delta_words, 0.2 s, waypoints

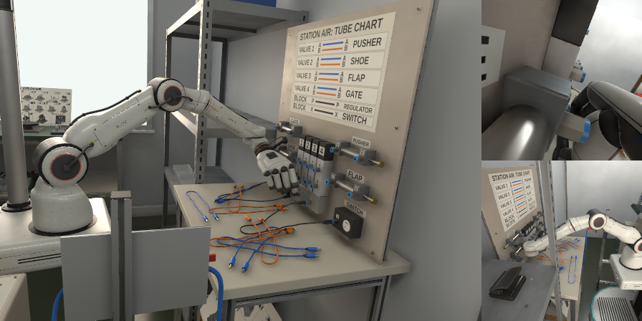R 214 404 1132, 37 91 -20, 22 -30 -93, 0, tips 23 55 153, 26 76 156, 9 65 89, -14 61 79, -31 60 72. Base. Camera 1311, 2 24 97, 100 -8 0

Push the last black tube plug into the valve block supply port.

R left 2 near 1 tipaway 0t500496500i500502499m500500500r500500500l501500501 B500500500
